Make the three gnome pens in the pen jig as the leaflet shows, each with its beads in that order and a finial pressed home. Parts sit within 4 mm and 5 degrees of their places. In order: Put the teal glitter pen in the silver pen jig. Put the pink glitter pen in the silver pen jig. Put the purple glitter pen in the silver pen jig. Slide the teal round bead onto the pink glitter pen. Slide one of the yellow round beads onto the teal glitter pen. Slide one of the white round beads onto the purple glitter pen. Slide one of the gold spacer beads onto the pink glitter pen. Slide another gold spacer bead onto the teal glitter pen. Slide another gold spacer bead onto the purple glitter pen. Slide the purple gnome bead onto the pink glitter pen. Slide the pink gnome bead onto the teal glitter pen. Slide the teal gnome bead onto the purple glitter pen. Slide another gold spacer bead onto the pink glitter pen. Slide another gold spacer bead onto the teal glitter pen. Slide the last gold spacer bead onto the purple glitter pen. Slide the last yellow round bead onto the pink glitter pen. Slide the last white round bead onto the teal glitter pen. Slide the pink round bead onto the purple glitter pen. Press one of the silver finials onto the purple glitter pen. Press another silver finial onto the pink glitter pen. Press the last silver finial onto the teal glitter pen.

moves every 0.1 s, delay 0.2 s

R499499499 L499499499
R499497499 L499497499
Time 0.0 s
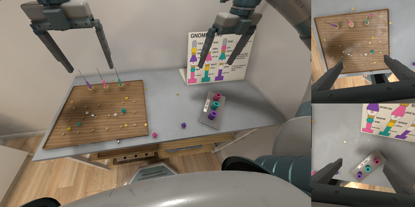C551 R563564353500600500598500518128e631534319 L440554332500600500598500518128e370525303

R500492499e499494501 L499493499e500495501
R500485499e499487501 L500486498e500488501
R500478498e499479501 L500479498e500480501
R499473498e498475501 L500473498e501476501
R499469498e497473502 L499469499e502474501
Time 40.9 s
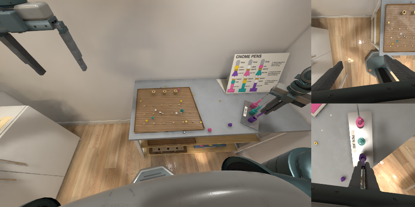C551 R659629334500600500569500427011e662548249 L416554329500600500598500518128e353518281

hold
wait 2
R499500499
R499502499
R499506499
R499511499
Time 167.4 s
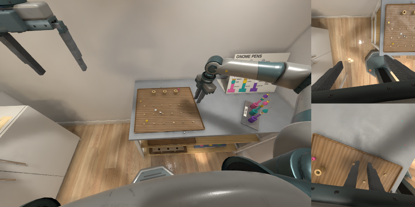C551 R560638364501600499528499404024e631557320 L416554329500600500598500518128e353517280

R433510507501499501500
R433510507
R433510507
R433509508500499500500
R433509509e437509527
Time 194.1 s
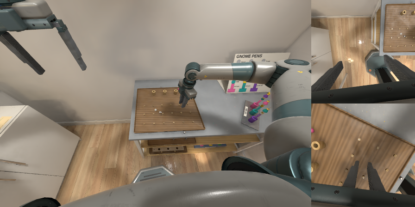C551 R535644357501600500531500405026e617560332 L416554329500600500598500518128e353517280

R436511496
R437510497
R439509498
R447507498
R460505498
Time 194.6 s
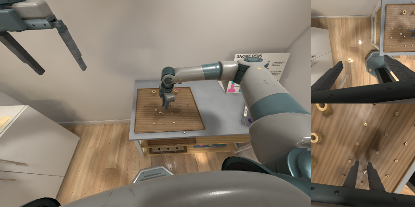C551 R509649356501600500531499405026e591566344 L416554329500600500598500518128e353517280

R476503498
hold
hold
R501499499
hold
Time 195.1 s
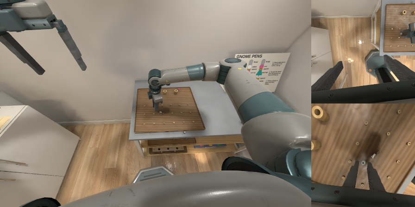C551 R498651356501600500531500405026e581568347 L416554329500600500598500518128e354517280

hold
hold
hold
R502500499
hold
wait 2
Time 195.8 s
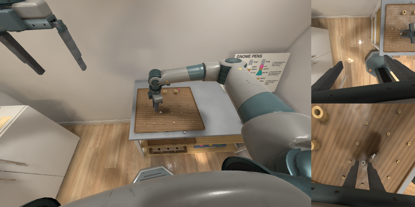C551 R498651356500600500531500405026e581568347 L416554329500600500598500518128e353517280

R502505499
R502512499
R502515499e498507499
R501513500e499506499
R501508500e498503500
hold
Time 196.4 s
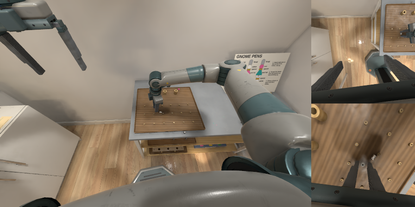C551 R498655356500600500531500405026e581570346 L416554329500600500598500518128e353517280

hold
R501498499500500500486
R501499499
hold
hold
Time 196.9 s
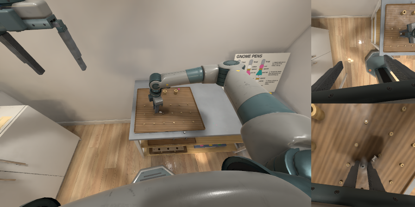C551 R498656356500600500531500405015e581570346 L416554329500600500598500518128e353517280

R500498499500500500497
R501493499
R501488500
R501484500
R501484500
R501489499
